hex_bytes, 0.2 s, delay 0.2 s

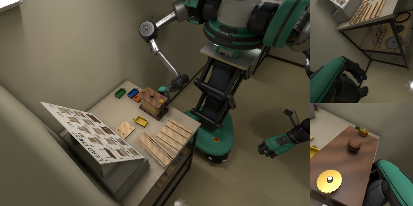R -32 831 677, -15 96 -24, -75 5 66, 35, tips 14 13 125, 15 80 125, 7 44 66, -10 42 58, -22 40 53. L 457 827 336, 0 100 0, 98 0 18, 13, tips 15 -33 124, 24 -61 125, 7 -61 125, -10 -40 66, -21 -39 60. Base. Camera 1672, -7 78 63, 100 9 0

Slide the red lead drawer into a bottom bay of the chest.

800800800800800800A6980C80C8008008008008047FD8198008008118087F9813800800800800800800DCD800800800800800800800800800800800800800800800800800800
